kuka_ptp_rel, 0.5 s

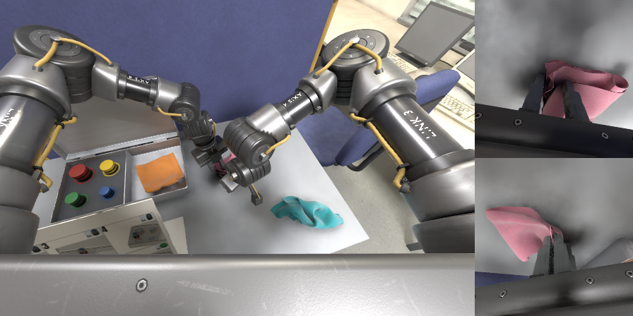R joints 93 -3 -113 123 -68 -34 167, 404 19 56, 34 23 -91, -70 70 -9, 3. L joints 95 14 -123 100 -46 10 32, 463 71 17, -16 -22 -96, 60 -80 8, 28. Torso joints 715. Base. Head 0 56. Camera 121 0 599, 56 0 -83, 0 -100 0

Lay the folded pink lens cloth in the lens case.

R: PTP_REL {A1 0.17, A2 0.00, A3 0.11, A4 0.11, A5 -0.07, A6 0.17, A7 0.12}
R: GRIP(1.2)
L: PTP_REL {A1 0.67, A2 -0.91, A3 -0.99, A4 -0.76, A5 1.50, A6 0.73, A7 0.36}
L: GRIP(15.1)
SET_torso({t1 -1.3})
